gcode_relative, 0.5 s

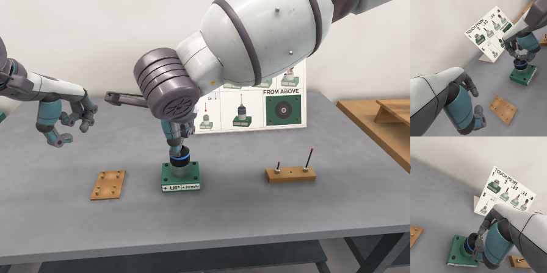R 753 52 968, 3 -1 -100, 77 -63 3, 0, tips 24 42 133, 27 70 136, 9 55 80. L 839 269 1013, 0 0 -100, -68 73 0, 13, tips 24 -35 133, 26 -82 136, 9 -55 93. Camera 298 224 1343, 72 -38 -58, -46 -89 1

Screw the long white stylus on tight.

T1 G91 G1 X-3.4 Y4.0 Z0.0 A-0.1 B0.0 C-58.7 S0.0
T1 M100 (middle) 0.0 0.5 -1.2
T2 G91 G1 X0.0 Y0.5 Z0.0
